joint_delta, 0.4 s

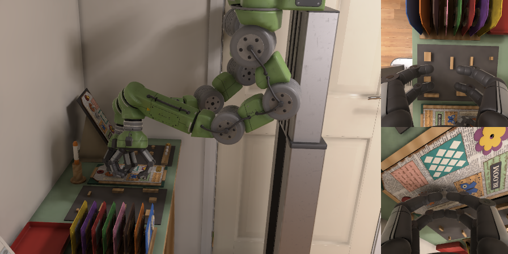R joints -19 -6 45 58 44 -105 -103, 509 -1 15, 10 23 -97, -91 41 0, 5, tips 19 -10 131, 18 11 131, -18 6 130, -18 -6 130. L joints -15 -33 76 63 106 142 -47, 425 185 104, 0 31 -95, 100 0 0, 37, tips 18 27 130, 18 -26 131, -18 -26 131, -18 26 131. Torso joints 732. Base. Camera 214 1317 727, 3 -93 -37, -100 -4 2

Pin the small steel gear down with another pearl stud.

R500494513505507484510505t500497500i500503500m500504501r500496501 L500500500500500500500499t500499500i500500500m500499500r500501500 B500500500
